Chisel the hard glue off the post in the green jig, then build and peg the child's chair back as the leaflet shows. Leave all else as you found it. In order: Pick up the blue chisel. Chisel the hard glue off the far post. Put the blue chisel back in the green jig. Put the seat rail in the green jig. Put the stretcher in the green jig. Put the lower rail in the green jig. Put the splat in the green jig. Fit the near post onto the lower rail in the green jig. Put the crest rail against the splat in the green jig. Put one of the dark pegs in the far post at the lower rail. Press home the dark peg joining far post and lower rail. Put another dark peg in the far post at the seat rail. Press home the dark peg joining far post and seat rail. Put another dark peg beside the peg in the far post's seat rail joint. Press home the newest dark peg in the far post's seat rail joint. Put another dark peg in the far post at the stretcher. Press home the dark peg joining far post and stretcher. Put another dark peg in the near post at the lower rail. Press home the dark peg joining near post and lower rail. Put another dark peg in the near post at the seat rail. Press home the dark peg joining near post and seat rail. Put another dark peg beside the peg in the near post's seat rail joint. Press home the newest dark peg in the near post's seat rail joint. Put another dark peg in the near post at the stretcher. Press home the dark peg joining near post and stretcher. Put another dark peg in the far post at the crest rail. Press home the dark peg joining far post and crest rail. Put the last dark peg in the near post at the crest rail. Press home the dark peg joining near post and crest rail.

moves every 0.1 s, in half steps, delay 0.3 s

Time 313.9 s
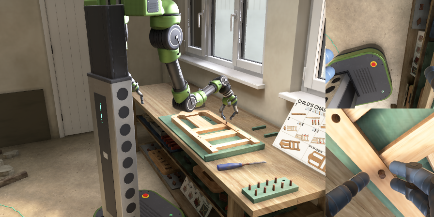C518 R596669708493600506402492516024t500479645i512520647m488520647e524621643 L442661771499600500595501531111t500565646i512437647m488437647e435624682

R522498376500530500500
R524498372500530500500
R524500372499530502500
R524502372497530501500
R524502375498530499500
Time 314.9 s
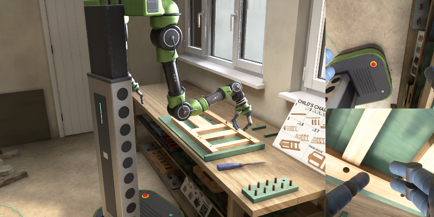C518 R606667657496599509417491555024t500479645i512520647m488520647e516625626 L442661771499600500595501531111t500565646i512437647m488437647e435624682

R522496378499530502500
R525496378499530502500
R525496378500530500500
R525496378498528499500
R525496378498528499500
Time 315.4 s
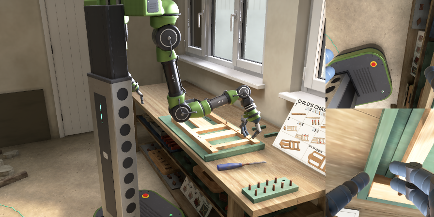C518 R612667631498599510431491572024t500479645i512520647m488520647e517625623 L442661771499600500595501531111t500565646i512437647m488437647e435624682

R525500378497530501500
R528502377498530499500
R529502375498530499500
R527500374498530499500
R524498372498530499500
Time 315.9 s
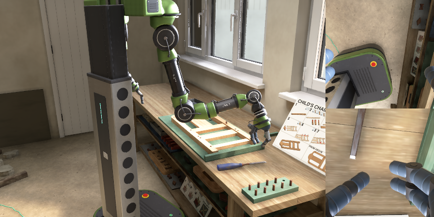C518 R617667605499599511448491585024t500479645i512520647m488520647e523624619 L442661771499600500595501531111t500565646i512437647m488437647e435624682

R520496370498530499500
R519496369498530499500
R518498371498530499500
R518502373500530500500
R519508379499530502500
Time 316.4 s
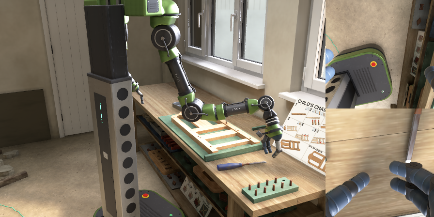C518 R623667579502599510468491594024t500479645i512520647m488520647e534621611 L442661771499600500595501531111t500565646i512437647m488437647e435624682

R520518389497526501500
R519526405498524499500
R515530426498518499500
R510526444498516499500
R505516467
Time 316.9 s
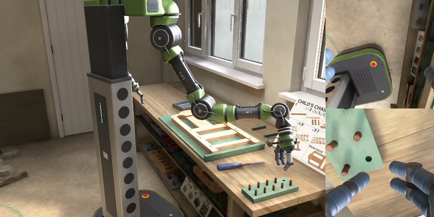C518 R628669552503599510489491599024t500479645i512520647m488520647e546614600 L442661771499600500595501531111t500565646i512437647m488437647e435624682

R501506484
hold
hold
hold
hold
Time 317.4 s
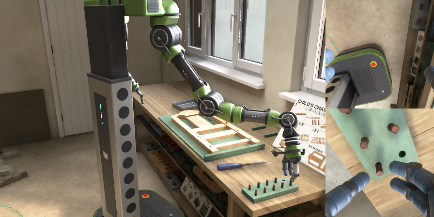C518 R631674541504600509499491600024t500479645i512520647m488520647e552608594 L442661771499600500595501531111t500565646i512437647m488437647e435624682

hold
R498498503
hold
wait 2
R497502501
R497506501
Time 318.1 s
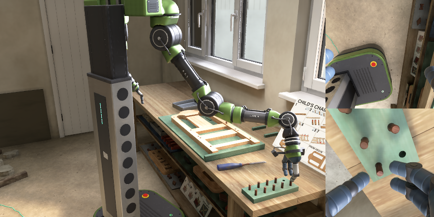C518 R631674541504600509499492600024t500479645i512520647m488520647e552608594 L442661771499600500595501531111t500565646i512437647m488437647e435624682

R497512501
R499516502
R499518502
R499520502
R497518501
R496514502
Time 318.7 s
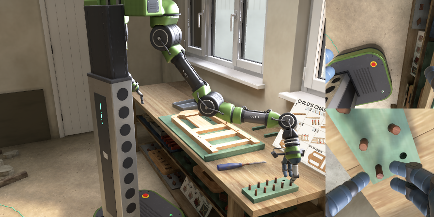C518 R631676541504600509499491600024t500479645i512520647m488520647e552608594 L442661771499600500595501531111t500565646i512437647m488437647e435624682

R496508502
hold
hold
hold
Rt500503501m500497501
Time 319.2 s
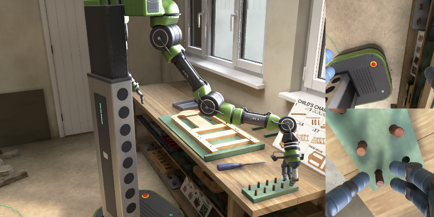C518 R630680542504600509499491600024t500479645i512520647m488520647e552608594 L442661771499600500595501531111t500565646i512437647m488437647e435624682

Rm500496500
Rt500503501m500496500
Rt500505500m500495499
Rt500505500m500495499
Rt500506499m500495499
Rt500506499m500495499
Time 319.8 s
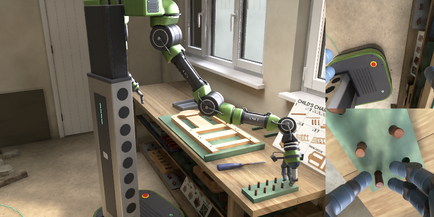C518 R630680542504600509499492600019t500482646i512520647m488516647e552608594 L442661771499600500595501531111t500565646i512437647m488437647e435624682

Rt500506499m500495499
Rt500506499m500495499
Rt500506499m500495499
Rt500507498m500494498
Rt500508496
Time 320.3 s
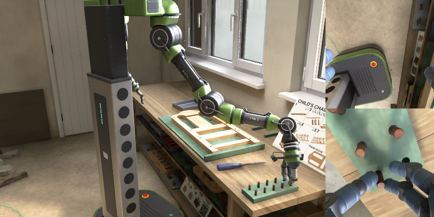C518 R630680542504600509499492600009t500489645i512520647m488511646e552608594 L442661771499600500595501531111t500565646i512437647m488437647e435624682

Rt500509496
Rt500509496
R497496501t500509496
R497494501
R496488502
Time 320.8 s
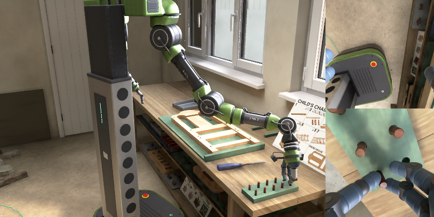C518 R630680542504600508499492600006t500493645i512520647m488512647e552608594 L442661771499600500595501531111t500565646i512437647m488437647e435624682

R496482502
R496476502
R497470501
R497468501
R497466501
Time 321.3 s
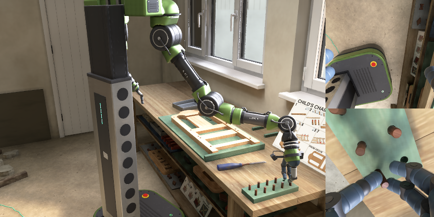C518 R630679542504600508499492600005t500494644i512520647m488513647e552608594 L442661771499600500595501531111t500565646i512437647m488437647e435624682

R498464506500498500500
R496462517500494500500
R494458534500490500500
R490454556502486501500
R486458579502480501500
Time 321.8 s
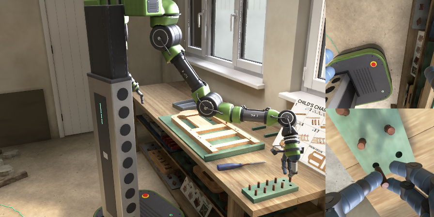C518 R630673542504600508499492600005t500495644i512520647m488514647e551609595 L442661771499600500595501531111t500565646i512437647m488437647e435624682

R482468601502474501500
R478482614501470503500
R478488622501468503500
R478492622502466501500
R476496621502466501500
